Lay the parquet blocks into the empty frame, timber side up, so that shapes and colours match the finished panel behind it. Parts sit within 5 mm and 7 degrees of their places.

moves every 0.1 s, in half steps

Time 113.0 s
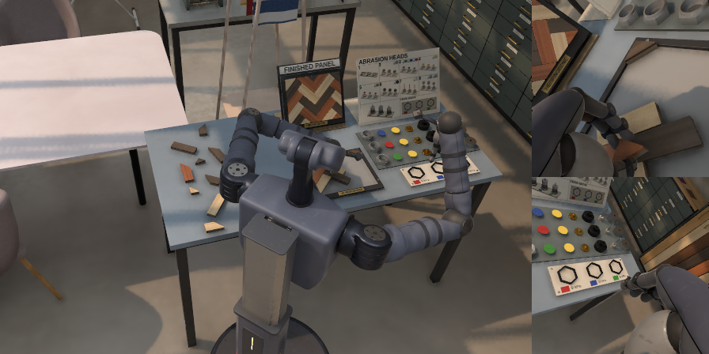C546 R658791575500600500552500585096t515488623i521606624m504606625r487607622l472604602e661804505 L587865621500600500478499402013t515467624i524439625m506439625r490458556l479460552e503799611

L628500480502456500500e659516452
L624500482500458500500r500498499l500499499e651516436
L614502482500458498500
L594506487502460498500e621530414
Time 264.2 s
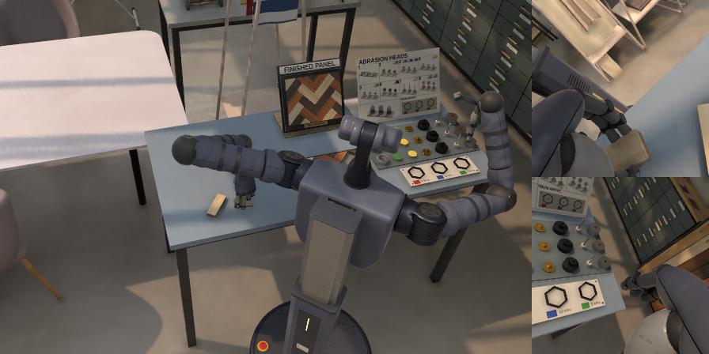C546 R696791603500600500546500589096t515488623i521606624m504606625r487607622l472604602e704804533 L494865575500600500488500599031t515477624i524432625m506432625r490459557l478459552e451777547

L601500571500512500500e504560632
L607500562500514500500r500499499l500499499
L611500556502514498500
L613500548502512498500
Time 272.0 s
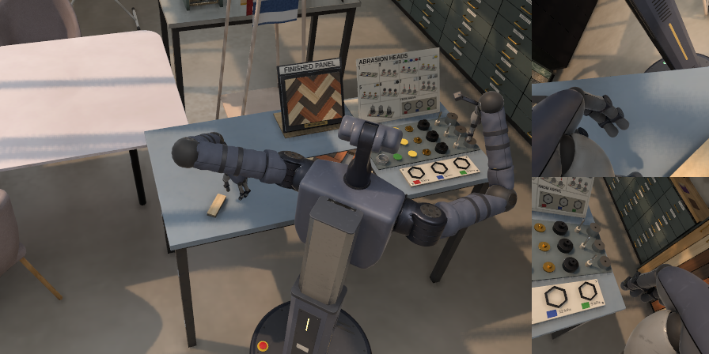C546 R696791603500600500546500589096t515488623i521606624m504606625r487607622l472604602e704804533 L484867584501600500414501551048t515485624i524422625m506422625r490460566l479461559e452773539

L418518469500468502500
L442522477498474502500
L466520486498482502500
L484514494
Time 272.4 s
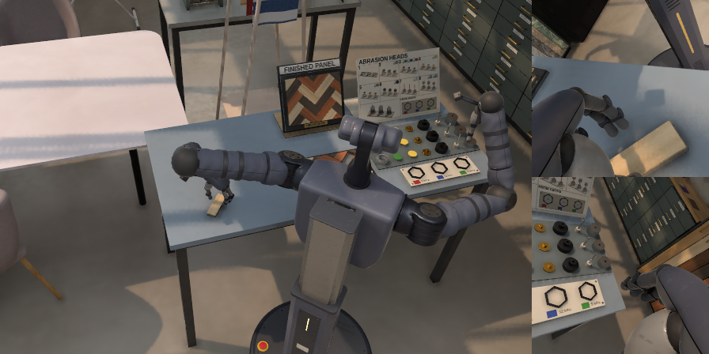C546 R696791603500600500546500589096t515488623i521606624m504606625r487607622l472604602e704803533 L470871579500600500406500534048t515485624i524422625m506422625r490460566l479461559e453774531

L494506498500498500500
hold
hold
L500512500
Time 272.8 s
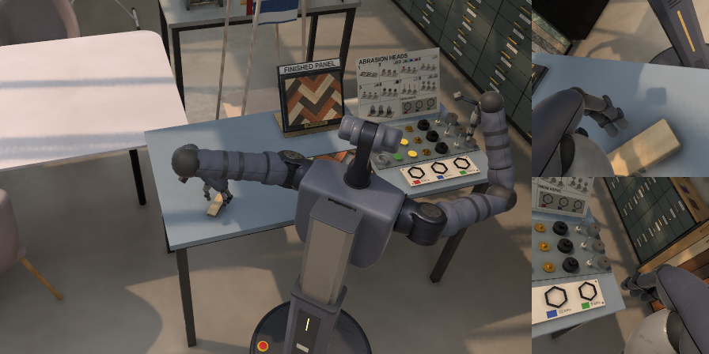C546 R696791603500600500546500589096t515488623i521606624m504606625r487607622l472604602e704804533 L469872579500600500405500533048t515485624i524422625m506422625r490460566l479461559e453774531

L500524500
L502524500
L502516500
L500508500
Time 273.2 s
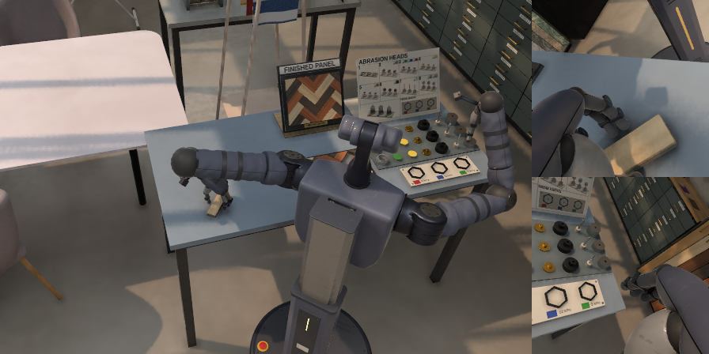C546 R696791603500600500546500589096t515488623i521606624m504606625r487607622l472604602e704803533 L470876579500600500405500533048t515485624i524422625m506422625r490460566l479461559e452777533

hold
hold
hold
Lt500495500i500505500m500505500
hold
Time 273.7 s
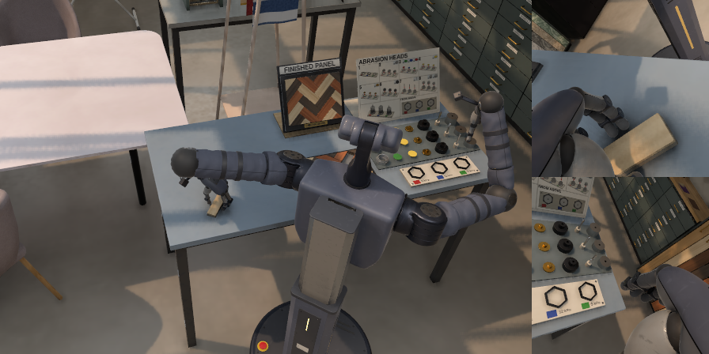C546 R696791603500600500546500589096t515488623i521606624m504606625r487607622l472604602e704803533 L470876579500600500405500533046t515484624i524423625m506423625r490460566l479461559e452777533

Lt500495500i500505500m500505500
Lt500496500i500505500m500505500
Lt500496500i500505500m500505500
Lt500496500i500505500m500505500
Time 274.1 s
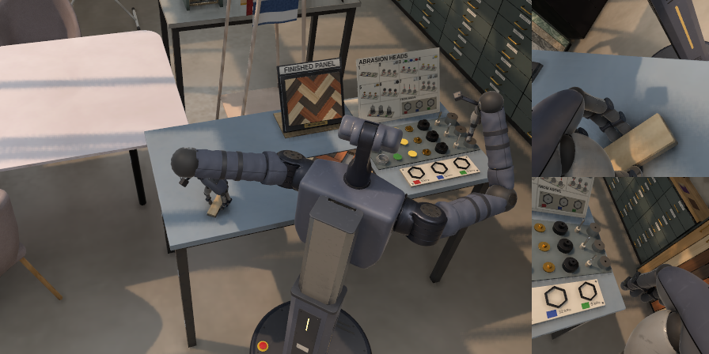C546 R696791603500600500546500589096t515488623i521606624m504606625r487607622l472604602e704803533 L470876579500600500405500533034t515479624i524430625m506430625r490460566l479461559e452777533

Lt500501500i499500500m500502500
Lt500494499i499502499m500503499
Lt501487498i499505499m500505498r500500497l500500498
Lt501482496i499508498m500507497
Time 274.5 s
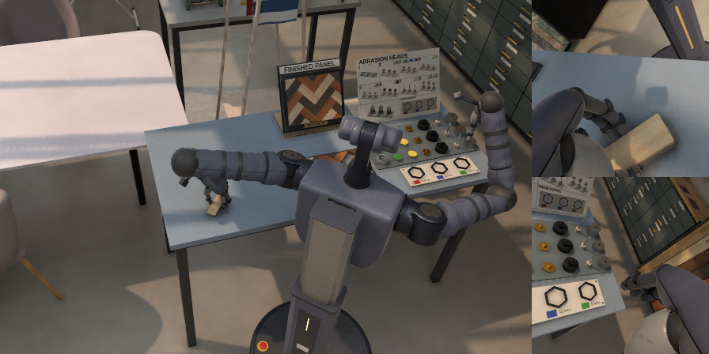C546 R696791603500600500546500589096t515488623i521606624m504606625r487607622l472604602e704803533 L470876579500600500405500533031t516477624i523431625m507431625r490460564l479461558e452777533

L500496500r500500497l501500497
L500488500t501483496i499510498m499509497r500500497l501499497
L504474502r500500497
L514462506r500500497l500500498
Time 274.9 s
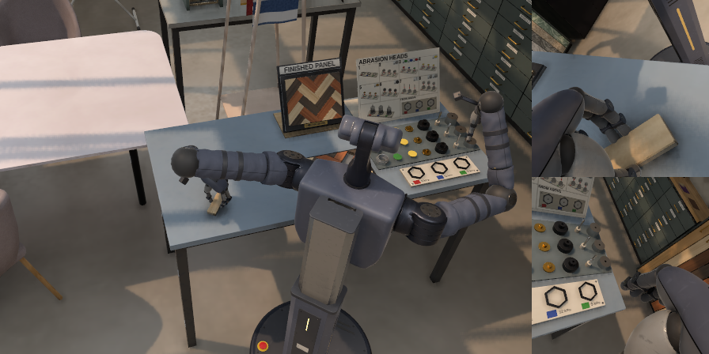C546 R696791603500600500546500589096t515488623i521606624m504606625r487607622l472604602e704803533 L470873579500600500405500533030t515477624i523432625m506432625r490460561l479460555e452775532

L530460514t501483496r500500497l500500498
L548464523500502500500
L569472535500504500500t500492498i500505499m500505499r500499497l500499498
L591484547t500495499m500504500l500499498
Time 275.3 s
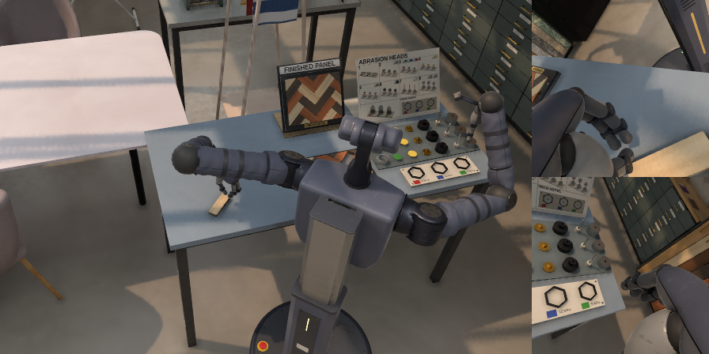C546 R696791603500600500546500589096t515488623i521606624m504606625r487607622l472604602e704803533 L482866585500600500406500534003t516459620i523442623m506441622r490459558l479460553e453773533

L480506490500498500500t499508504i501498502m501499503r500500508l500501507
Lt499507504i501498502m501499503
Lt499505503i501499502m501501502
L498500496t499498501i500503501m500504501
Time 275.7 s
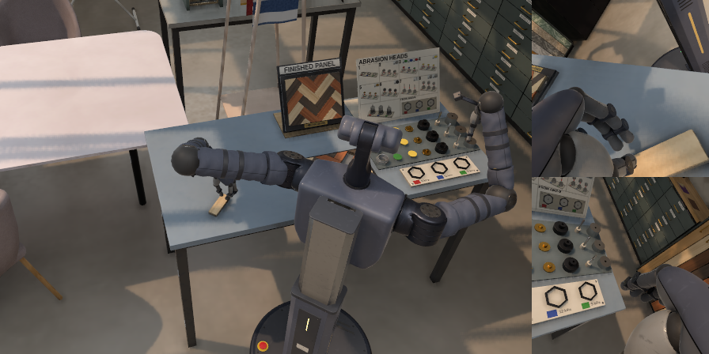C546 R695791602500600500546500589096t515488623i521606624m504606625r487607622l472604602e704803533 L477867582500600500406500533009t515465624i524441625m507442625r491460566l479461560e453773532

Lt500496500i500504500m500505500
Lt500496500i500506500m500505500
Lt500499500i500502500m500501500
L492508494500506500500t500511500i500489500m500488500
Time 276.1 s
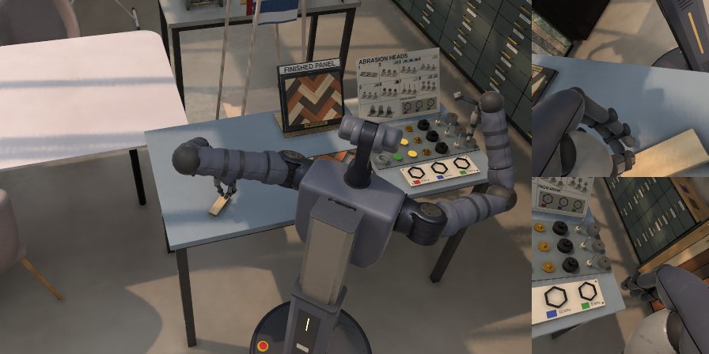C546 R696791603500600500546500589096t515488623i521606624m504606625r487607622l472604602e704804533 L477867583500600500406500534001t515462624i524445626m507446625r490460566l479461560e453773532

L482518488500512500500t500520500i500483500m500480500
L480522488500514500500t500521500i500480500
L480520488500514500500i500486500m500486500
L486512490500510500500
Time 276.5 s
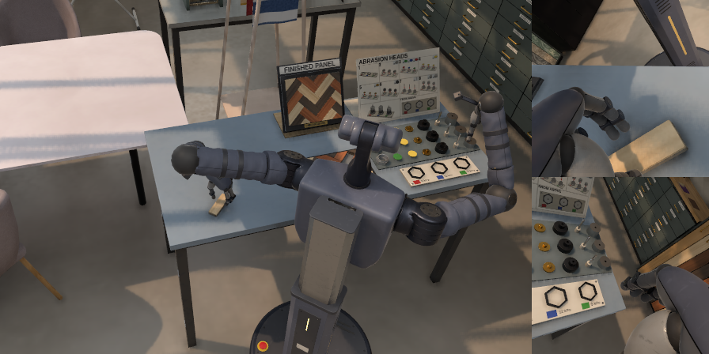C546 R696791603500600500546500589096t515488623i521606624m504606625r487607622l472604602e704803533 L473871580500600500410500543044t515483624i524424626m507425626r490460566l479461560e452774533

hold
hold
hold
L500514500
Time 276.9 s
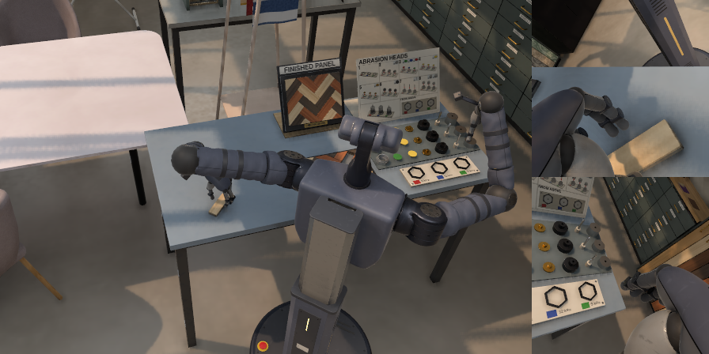C546 R696791603500600500546500589096t515488623i521606624m504606625r487607622l472604602e704803533 L472872580500600500410500543047t515484624i524422626m507422626r490460566l479461560e452774534

L500526500
L500524500
L500516500
hold
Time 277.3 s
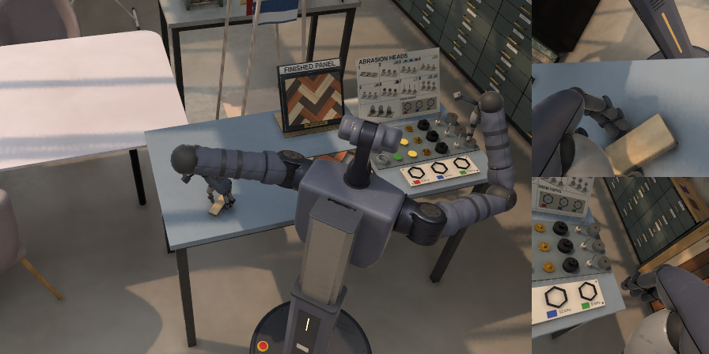C546 R696791603500600500546500589096t515488623i521606624m504606625r487607622l472604602e704803533 L472876580500600500410500543047t515484624i524422626m507422626r490460566l479461560e452776536

hold
L500500500
hold
Lt500495500i500505500m500505500
Lt500494500
Li500506500m500505500
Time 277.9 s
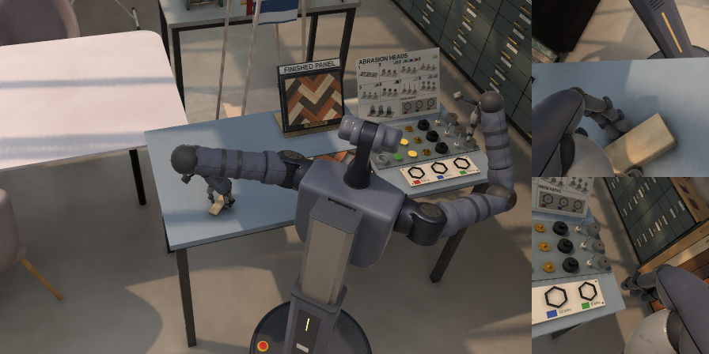C546 R696791603500600500546500589096t515488623i521606624m504606625r487607622l472604602e704803533 L472876580500600500410500543040t515481624i524426626m507426626r490460566l479461560e452777536

Lt500496500i500506500m500506500
Lt500496500i500506500m500505500
Li500506500m500506500
L500498500t500499500i500502500m500501500
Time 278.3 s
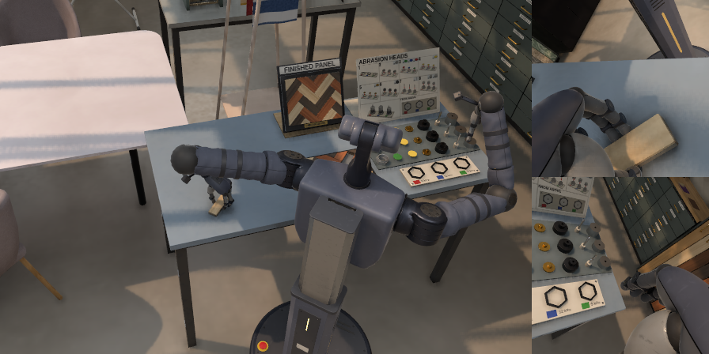C546 R696791603500600500546500589096t515488623i521606624m504606625r487607622l472604602e704803533 L472876580500600500410500543033t515478625i524431626m507431626r490460566l479461560e452777536

L500490500t501493499i499504499m499503499r500500499l500500499
L502482500t501485497i499506498m499506498r500500497l501500497
L510470504t502481496i499508498m499508497
L520460510i499508498r500500497
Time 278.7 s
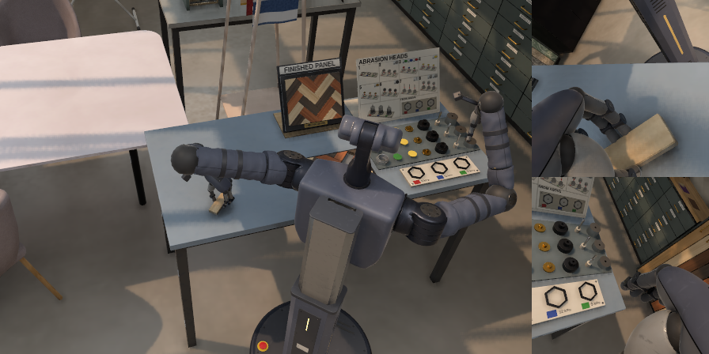C546 R696791603500600500546500589096t515488623i521606624m504606625r487607622l472604602e704803533 L473873580500600500410500543031t515477624i524431626m506431626r491460564l479461558e452775534

L540460519t501482496i499510498m500509497r499500497l501500497
L562466531t501482495
L587478545r500500497
L605490555500502498500i499510497r500499497l500500498
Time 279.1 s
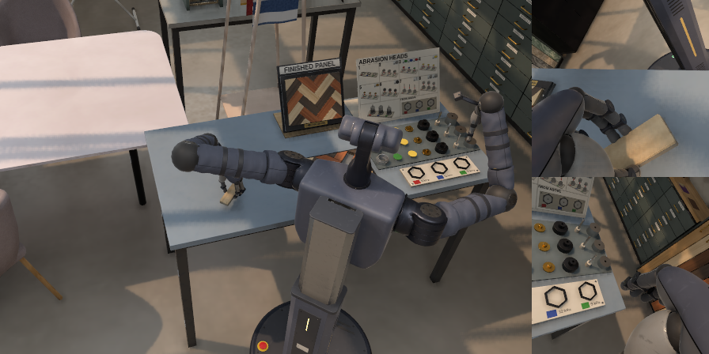C546 R696791603500600500546500589096t515488623i521606624m504606625r487607622l472604602e704803533 L485865586499600500410500543030t515477624i524432626m506432625r490460561l480461555e452774538

L617498558
L619500560
L619498560r500499498l500499498
L619498558
